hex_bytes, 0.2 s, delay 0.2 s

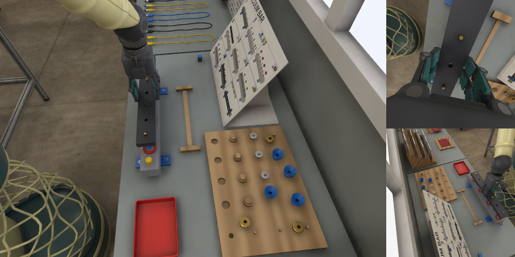R -159 544 560, 0 100 0, 100 0 10, 52. Camera 668, -2 80 60, 100 3 0

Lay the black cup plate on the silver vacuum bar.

8057FE83E800800800A09
